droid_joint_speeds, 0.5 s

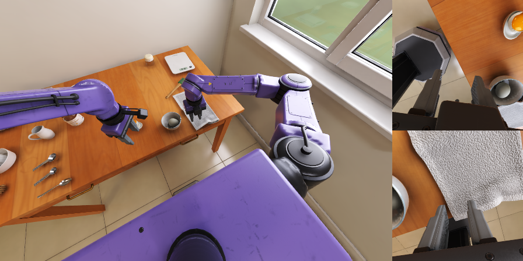R joints 75 56 95 114 46 108 34, 446 -209 828, -3 -3 -100, -18 -98 3, 31. L joints 142 20 44 115 -29 -68 134, 418 80 942, 0 0 -100, 81 -58 0, 47. Torso joints 691. Camera 108 -31 1389, 42 -23 -88, -47 -88 0

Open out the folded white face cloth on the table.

[0.01, -0.02, -0.02, 0.01, 0.02, -0.06, -0.13, 0.67, 0.00, 0.00, 0.00, 0.00, 0.00, 0.00, 0.00, 0.50, 0.000]
